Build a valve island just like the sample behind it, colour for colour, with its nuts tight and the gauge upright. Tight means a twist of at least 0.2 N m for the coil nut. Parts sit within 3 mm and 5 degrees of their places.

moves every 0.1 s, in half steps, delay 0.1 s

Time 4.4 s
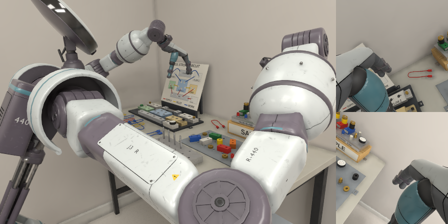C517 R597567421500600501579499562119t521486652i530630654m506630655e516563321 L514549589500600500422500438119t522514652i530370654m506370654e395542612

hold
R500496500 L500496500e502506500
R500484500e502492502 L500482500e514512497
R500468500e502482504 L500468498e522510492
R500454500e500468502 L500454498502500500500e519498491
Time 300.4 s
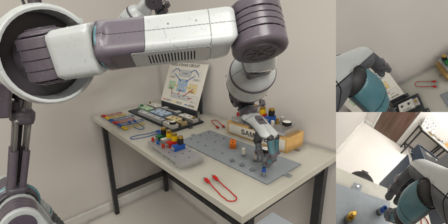C517 R579612457495600492535494406017t521540653i534576655m509577655e549501395 L514513589500600500421501438119t522514652i530370654m506370654e403525599

hold
hold
hold
R500508500
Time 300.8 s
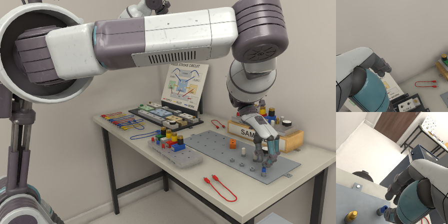C517 R580612458496600492535494406017t521540653i534576655m509577655e549501395 L514513589500600500421501438119t522514652i530370654m506370654e403525599

R498516500
R498524498
R500526500
R500524500
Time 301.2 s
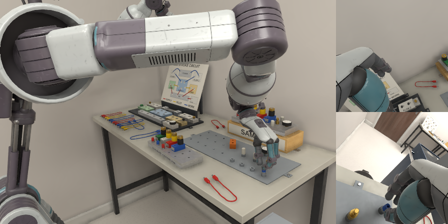C517 R580617457495600492535494406017t521540653i534576655m509577655e549503396 L514513589500600500421501438119t522514652i530370654m506370654e403525599

R500516500
R500508500
hold
hold
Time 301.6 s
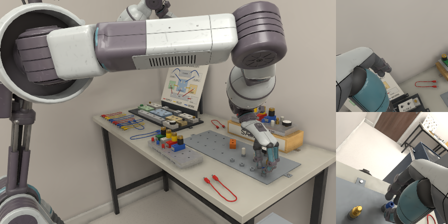C517 R580619457496600492535494406017t521540653i534576655m509577655e549504396 L514513589501600500421501438119t522514652i530370654m506370654e403525599

Rt500502500i500498500m500498500
Rt500505500i500495500m500495500
Ri500495500m500495500
Rt500505500i500494500m500494500
Rt500504500i500494500m500494500
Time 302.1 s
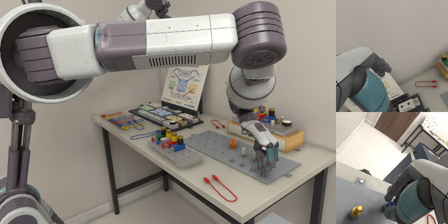C517 R580619457496600492535494406008t522544653i534572655m509572655e549504396 L514513589500600500421501438119t522514652i530370654m506370654e403525599

Rt500499500i500499500m500494500
Rt500502499i499498499m500499499
Rt500506498i499497499m499499499
Rt501509498i499497499m499499499
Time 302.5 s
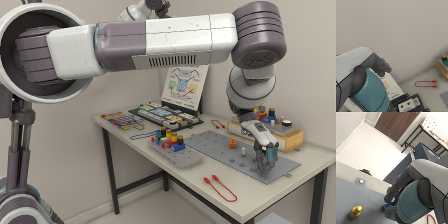C517 R580619457496600492535494406005t521544653i534570655m509569655e549504396 L514513589501600500421501438119t522514652i530370654m506370654e403525599

Rm500498499
Ri499496498m500497498
R500496500i499495498
R500492500
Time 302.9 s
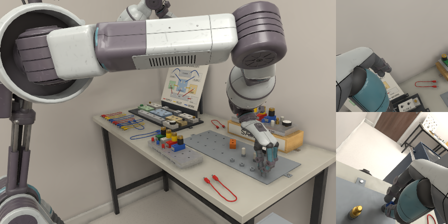C517 R580619458496600492535494406003t521546653i534569655m509568654e549504396 L514513589500600500421501438119t522514652i530370654m506370654e403525599

R500486500t501507498
R500482500
R496474500t501508498
R488466505
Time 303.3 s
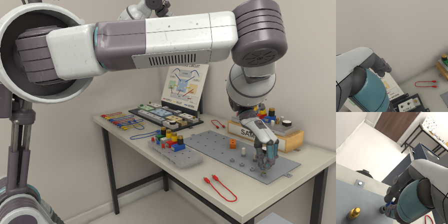C517 R580616458496600492535494406003t521546653i534569655m509568654e549503396 L514513589501600500421501438119t522514652i530370654m506370654e403525599

R469456518
R446450532m500497499
R423464546500502500500t501508497i499494498e500482528
R406484555t501509497e501492546
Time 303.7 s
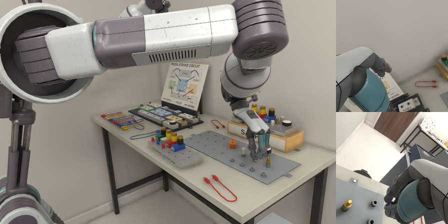C517 R569606463496600493534494406002t521546653i534569655m509569654e549498397 L514513589500600500421501438119t522514652i530370654m506370654e403525599

R396498562498502502500e502502558
R394502562e501508564
R394502562500502502500m500496498e499508568
R394500562500502502500
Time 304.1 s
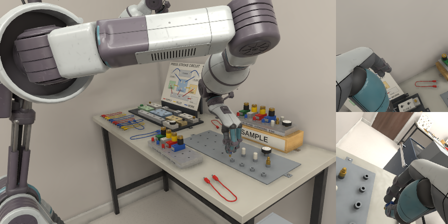C517 R550606474496600492533494406002t521547653i534569654m509569654e549498406 L514513589500600500421501438119t522514652i530370654m506370654e403525599

R392502560
R392500562500502502500
R392500564500504502500e488514585
R392502562e484514587
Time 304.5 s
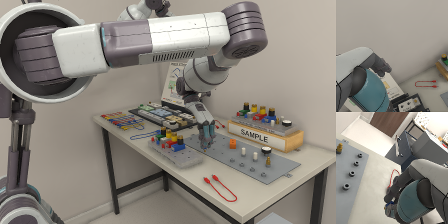C517 R524605489496600492531494405002t521547653i534569654m509569654e547501426 L514513589500600500421501438119t522514652i530370654m506370654e403525599

R392502562e480516590
R396502562500502502500e474512590
R402506557e467490599
R413512550500502502500e464488591
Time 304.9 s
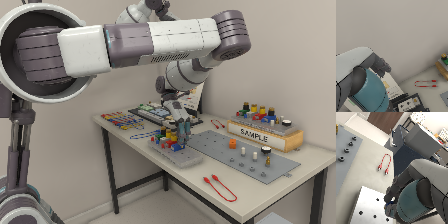C517 R505606499496600492530494405002t521547653i534569654m509569654e543504441 L514513589500600500421500438119t522514652i530370654m506370654e403525599

R436518537e474506562
R461522521e484518535
R485516509
R498508502t500506498i499496499m500498499
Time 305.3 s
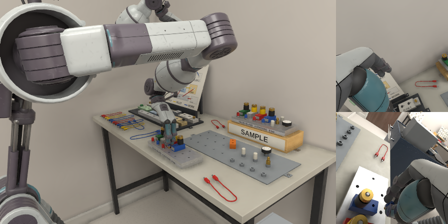C517 R493610506496600492530493405002t521547653i534569654m509569654e537504456 L514513589500600500421501438119t522514652i530370654m506370654e403525599

R500502500
hold
Rt501506498
hold
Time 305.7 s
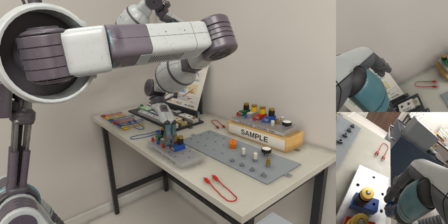C517 R493610506495600492530494405002t521546653i534569655m509569654e537505456 L514513589500600500421501438119t522514652i530370654m506370654e403525599

hold
hold
R502504502500500496500
R500510506502500494500
R498514504
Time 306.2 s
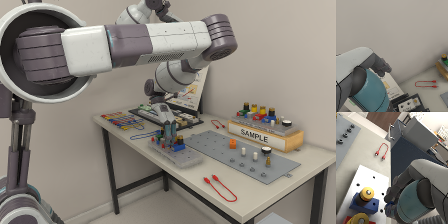C517 R493610506497600492530493405002t521546653i534569655m509569654e537505457 L514513589500600500421501438119t522514652i530370654m506370654e403525599

R500514502500500498500
R502510500
R500506500
R500504500
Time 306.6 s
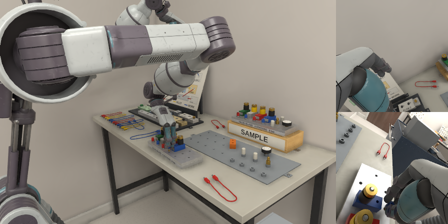C517 R493613507498600492530493405002t521546653i534569655m509569654e536506458 L514513589500600500421501438119t522514652i530370654m506370654e403525599

hold
hold
hold
R500500498
R500502498
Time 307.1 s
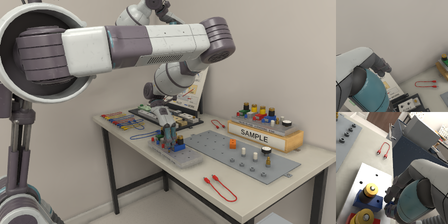C517 R493613507498600492530493405002t521546653i534569655m509569654e536507458 L514513589501600500421501438119t522514652i530370654m506370654e403525599

R500504496
R498506496
R498508498
R500508500
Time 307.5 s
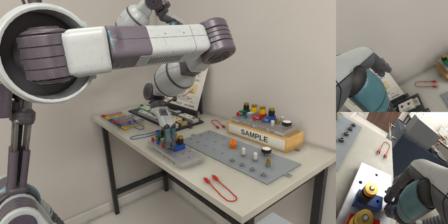C517 R493614506498600492530493405002t521546653i534569655m509569654e536507458 L514513589501600500421501438119t522514652i530370654m506370654e403525599

hold
R500506500t501508498i498495498
Ri498494498m499497499
Rt502509497
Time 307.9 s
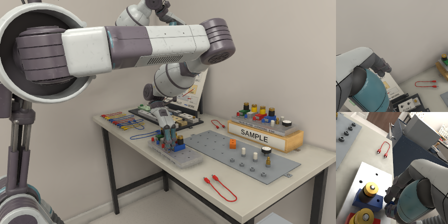C517 R493615506498600492530493405002t521546653i534569655m509569654e536508458 L514513589500600500421501438119t522514652i530370654m506370654e403525599

Rt502511497i499493498m500496499
Rt503516495i498491497m500494498
R500508502t502516495m500493497
R500514502
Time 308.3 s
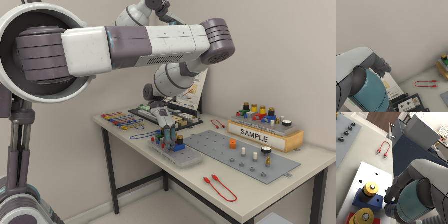C517 R493615506498600492530493405001t521547653i534569655m509568654e536508458 L514513589500600500421501438119t522514652i530370654m506370654e403525599

R500520500
R502524500
R502526500
hold
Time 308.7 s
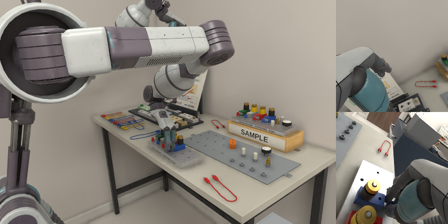C517 R493617507498600492530493405000t521547653i534569655m509568654e536509458 L513513589501600500421501438119t522514652i530370654m506370654e403525599

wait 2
R500508502
R500504502
R502500502
R502498502
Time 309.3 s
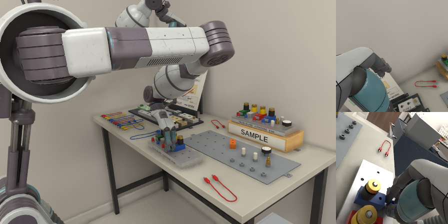C517 R493617507498600492530493405000t521548653i534569655m509568654e536509458 L514513589500600500421501438119t522514652i530370654m506370654e403525599

hold
hold
hold
hold
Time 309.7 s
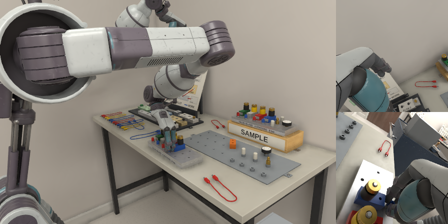C517 R493617507498600492530493405001t521548653i534569655m509568654e536509458 L514513589501600500421501438119t522514652i530370654m506370654e403525599

Rt501512496i498493497m499494497
Rt500504499i499498499m500498499
Rt500499500i500501500m500501500
hold
Rt500499500m500501500
Rt500499500i500501500m500501500
Rt500497500i500503500m500503500
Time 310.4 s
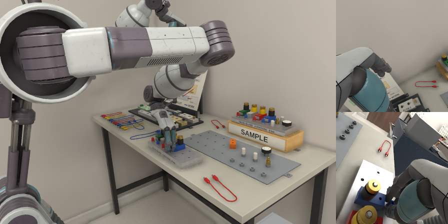C517 R493617507498600492530493405004t521546653i534571655m509570654e536509458 L514513589501600500421501438119t522514652i530370654m506370654e403525599

Rt500494500i500507499m501508500
Ri499507499m501509500
Ri499504499m500507500
Ri499500500m500502500
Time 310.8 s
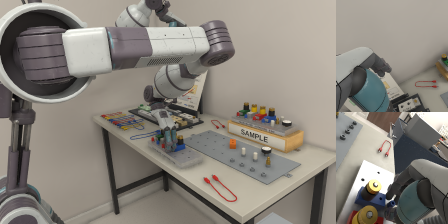C517 R493617507498600492530493405018t521540653i534578654m509579654e536509458 L514513589501600500421501438119t522514652i530370654m506370654e403525599

Ri500499500m500498500
hold
hold
R498496500
R498484500
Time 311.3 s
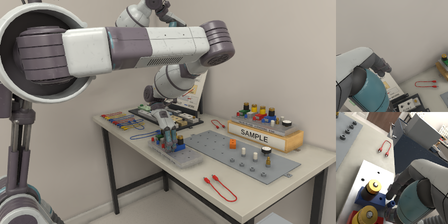C517 R493617507498600492530493405017t521540653i534577654m509577654e536509458 L514513589501600500421501438119t522514652i530370654m506370654e403525599

R502470500
R508448497500498500500
R518436493500494500500
R541446485500486500500e512448467
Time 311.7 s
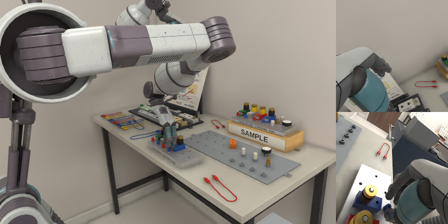C517 R493610507498600492530493405017t521540653i534577654m509577654e537505457 L514513589501600500421501438119t522514652i530370654m506370654e403525599

R566468475498476502500
R592486467498468502500
R607498460500462500500
R615502458500458498500
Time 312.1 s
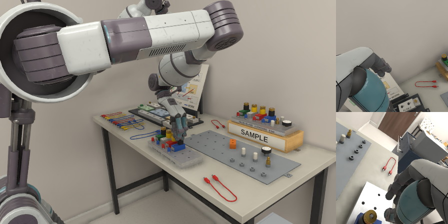C517 R506602502499600492545493411017t521540653i534577654m509577654e540496447 L513513589501600500421501438119t522514652i530370654m506370654e403525599

R615500458500458498500e520464420
R613498458500458500500e516464419
R613498460502458500500e514470413
R615500460502458498500e515488401
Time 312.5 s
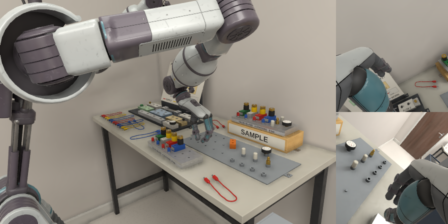C517 R534602493500600492573494431017t521540653i534577654m509577654e546488425 L514513589501600500421501438119t522514652i530370654m506370654e403525599

R615502458502458498500e516516383
R615502458502458498500e515540369
R617500456502458498500e506550365
R617504456502458498500e499538376
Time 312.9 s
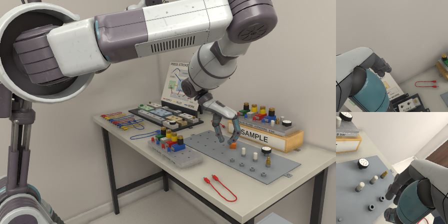C517 R555602486502600492588494453017t521540653i534577654m509577654e548491406 L514513589501600500421501438119t522514652i530370654m506370654e403525599

R615506458502460498500e492536382
R603522461502462498500e489536403
R594536465502466498500
R568538475502474498500
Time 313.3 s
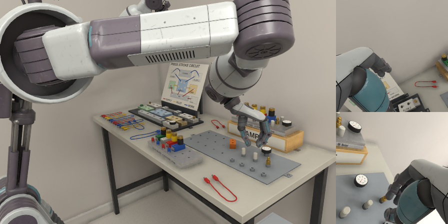C517 R579604477504600493598495480017t521540653i534577654m509577654e547499383 L514513589501600500421501438119t522514652i530370654m506370654e403525599

R543530485504484498500
R520516495
R506506498502498500500
R500502500
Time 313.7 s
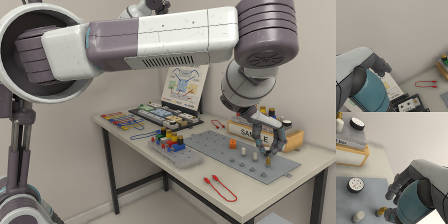C517 R590610473505600494600494493017t521540653i534577654m509577654e546502377 L514513589501600500421501438119t522514652i530370654m506370654e403525599

hold
hold
hold
hold
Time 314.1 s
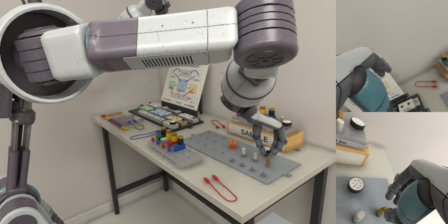C517 R590610473505600494600494494017t521540653i534577654m509577654e546502377 L514513589501600500421501438119t522514652i530370654m506370654e403525599

hold
R500510500
R500520500
R500530500
R500534502
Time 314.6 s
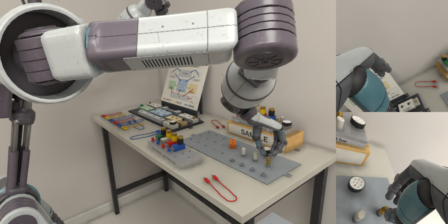C517 R590612473505600494600494493017t521540653i534577654m509577654e546503378 L514513589501600500421501438119t522514652i530370654m506370654e403525599

R500530502
R500520500
hold
R500502500
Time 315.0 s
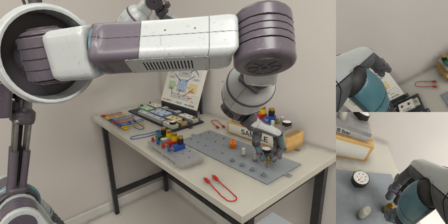C517 R590619473505600494600494494017t521540653i534577654m509577654e547506380 L514513589500600500421501438119t522514652i530370654m506370654e403525599

hold
hold
Rt500501500m500499500
Rt500504500i500496500m500496500
hold
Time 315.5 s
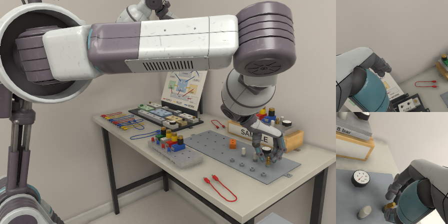C517 R590619473505600494600494494017t521540653i534577654m509577654e547506380 L514513589501600500421501438119t522514652i530370654m506370654e403525599

Rt500504500i500496500m500496500
Rt500504500i500496500m500496500
Ri500496500m500496500
Rt500504500i500496500m500496500
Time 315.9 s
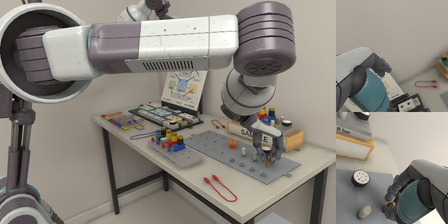C517 R590619473505600494600494494007t521544653i534572654m509572654e547506380 L514513589501600500421501438119t522514652i530370654m506370654e403525599

Rt500499500i500496500m500501500
Ri500496500
Ri500495500
Rt500505499i500500499m499497500
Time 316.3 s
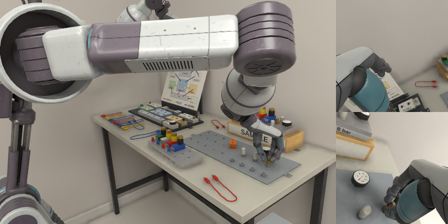C517 R590619473505600494600494494005t521544653i534567655m510571654e547506380 L514513589501600500421501438119t522514652i530370654m506370654e403525599

Rt501509498i499499499m499495499
Rt500506499i499501499m500497499
R500498500i499499500m500497499
R500494500t500505498i500498499
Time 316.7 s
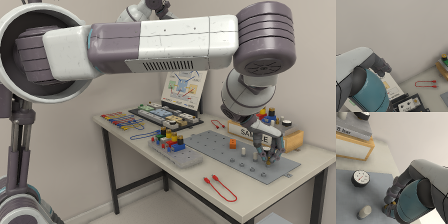C517 R590619473505600494600494494001t522547653i533567654m509570655e547506380 L514513589501600500421501438119t522514652i530370654m506370654e403525599

R500486500
R500480500t500506498m500496498
R496474500
R486472505
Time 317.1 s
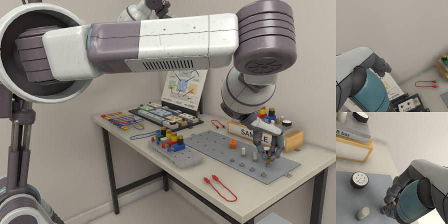C517 R590616473505600494600494493001t522547653i534566654m509570655e547505379 L514513589501600500421501438119t522514652i530370654m506370654e403525599

R467476512e500484504
R443484520e503488514
R416492530500498500500e504496524
R396500535m499495498e507502536
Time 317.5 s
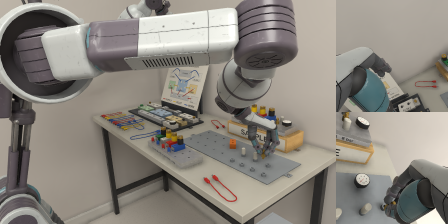C517 R583611476506600495600494494001t522547653i534566654m509570655e547502379 L514513589501600500421501438119t522514652i530370654m506370654e403525599

R389498540498498500500t500507498i499498499e508504550
R385502540498498500500t500508498i499497499m499494497e510508555
R385500542500498500500e508508562
R385502540500498502500e507510568
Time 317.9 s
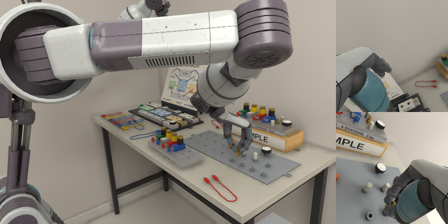C517 R557611484507600495600493495000t522548653i533566653m509570655e548504391 L514513589500600500421501438119t522514652i530370654m506370654e403525599

R385500540498498502500e505512576
R385502540498498502500e504516584
R385500540
R387500540500498500500
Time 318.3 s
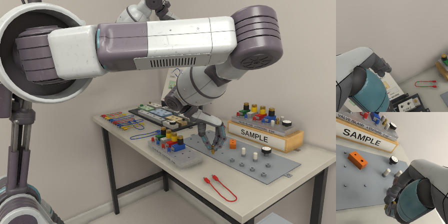C517 R532611493506600495600494497000t522548653i533566653m509570655e549507408 L514513589500600500421501438119t522514652i530370654m506370654e403525599

R394500538498496500500
R406502533
R433502523
R459500515t498506498i500499500
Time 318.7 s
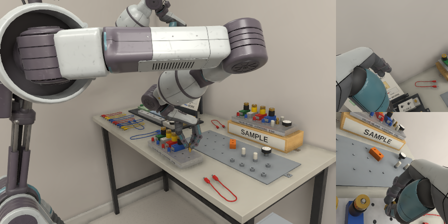C517 R513611499507600495600493499000t522548653i533566653m509570655e548511422 L514513589500600500421501438119t522514652i530370654m506370654e403525599

R482500505t498504499m500495498
R496502500
hold
Rt499505498i499500500
